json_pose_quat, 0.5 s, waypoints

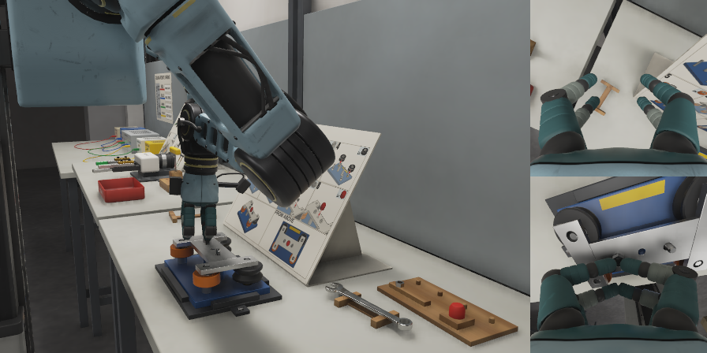R 225 65 66, -9 1 -100, -22 -98 1, 3, tips 19 -10 108, 19 10 108, -19 6 107, -19 -6 107. L 398 429 224, 42 20 -88, 42 -91 0, 56, tips 19 36 131, 19 -36 131, -19 -36 131, -19 36 131. Base. Camera -11 -735 353, 42 89 -19, 90 -43 0
{"right": {"position": [0.225, 0.065, 0.066], "rotation": [0.002, -0.993, 0.110, 0.043], "gripper": 0.003, "thumb": [0.019, -0.010, 0.108], "index": [0.019, 0.010, 0.108], "middle": [-0.019, 0.006, 0.107], "ring": [-0.019, -0.006, 0.107]}, "left": {"position": [0.398, 0.429, 0.224], "rotation": [0.053, -0.947, -0.211, -0.236], "gripper": 0.056, "thumb": [0.019, 0.036, 0.131], "index": [0.019, -0.036, 0.131], "middle": [-0.019, -0.036, 0.131], "ring": [-0.019, 0.036, 0.131]}, "base": [0.000, 0.000, 0.000]}

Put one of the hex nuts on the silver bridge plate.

{"right": {"position": [0.225, 0.066, 0.066], "rotation": [0.002, -0.992, 0.115, 0.044], "gripper": 0.010, "thumb": [0.019, -0.014, 0.108], "index": [0.019, 0.014, 0.108], "middle": [-0.019, 0.010, 0.108], "ring": [-0.019, -0.011, 0.108]}, "left": {"position": [0.397, 0.429, 0.224]}}
